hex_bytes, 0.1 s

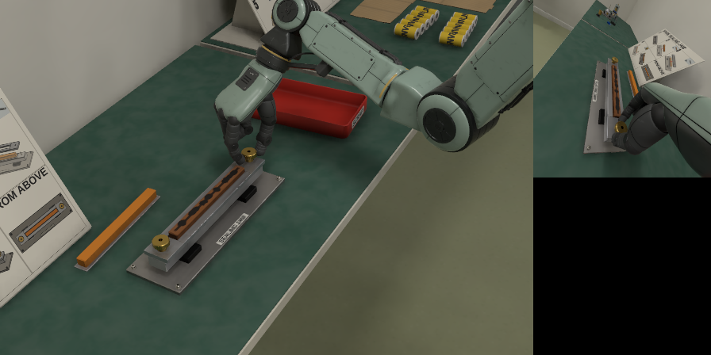R -61 813 1139, 0 100 0, -84 0 -54, 11, tips 20 35 148, 21 77 150, 8 54 76, -13 51 68. Camera 1737, -2 61 79, 100 4 0

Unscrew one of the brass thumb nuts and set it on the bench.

800800800800800800DC48027DD8017FE824801800800800800800800
